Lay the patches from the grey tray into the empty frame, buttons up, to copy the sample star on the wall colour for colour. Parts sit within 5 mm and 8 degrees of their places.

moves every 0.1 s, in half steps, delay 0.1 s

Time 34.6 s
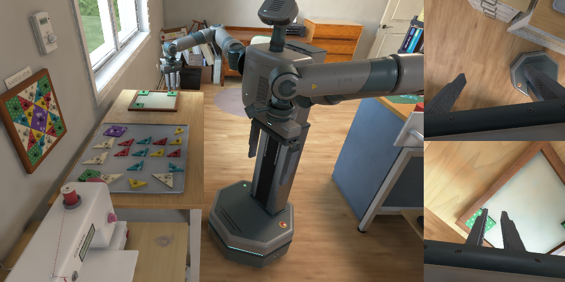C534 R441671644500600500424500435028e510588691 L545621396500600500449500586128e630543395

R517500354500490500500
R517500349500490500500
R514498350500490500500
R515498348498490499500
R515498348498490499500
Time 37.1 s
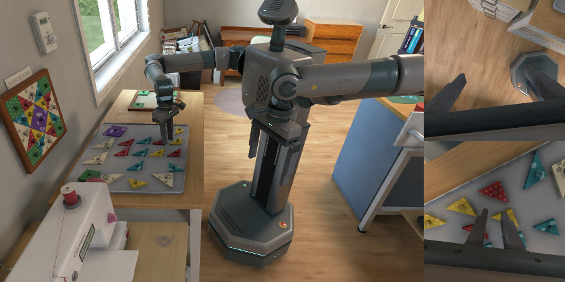C534 R456671494500600501449501414028e433607575 L546622396500600500449500586128e630543396

R513500352497490501500
R514506355497490501500
R515514362497490501500
R513522373497492501500
R511528394496494503500
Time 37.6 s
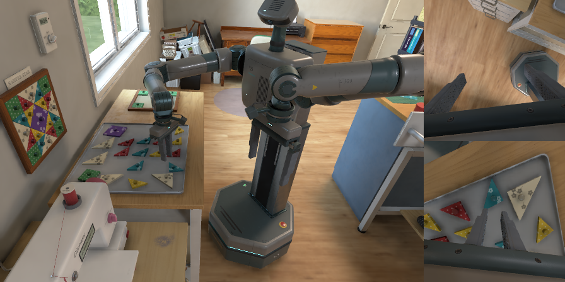C534 R459673464501600501454502411028e440608547 L546622395500600500449500586128e630543396

R507528417496496503500
R503524445496496503500
R502518464
hold
hold
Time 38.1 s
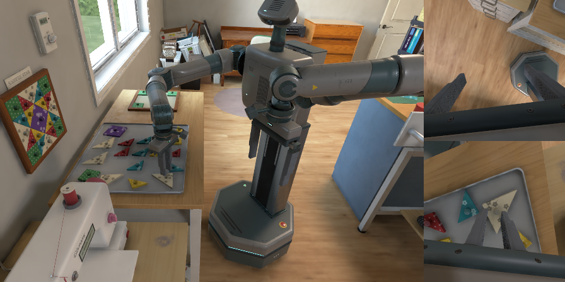C534 R460678452500600500457500410028e446610536 L546622396500600500449500586128e630543396

R500500500
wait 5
R500498504
hold
hold
R503510504
R503522504
R503528504
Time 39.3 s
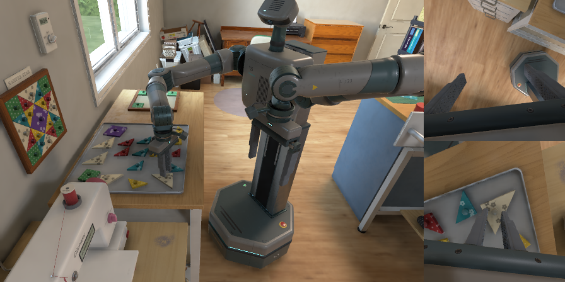C534 R460679452500600500457500410028e446611536 L546622396500600500449500586128e630543396

R501526503
R501516503500500500500
R502510501
hold
hold
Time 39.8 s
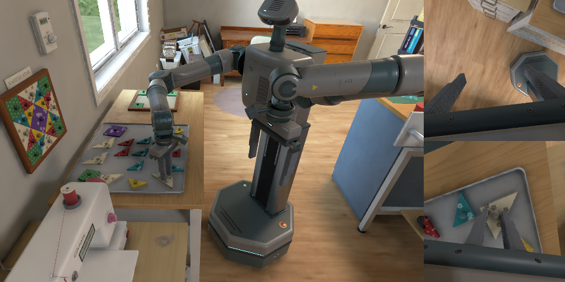C534 R460684452500600500457500410028e446613536 L546622396500600500449500586128e630543396

hold
R501498503500500500479
hold
hold
hold
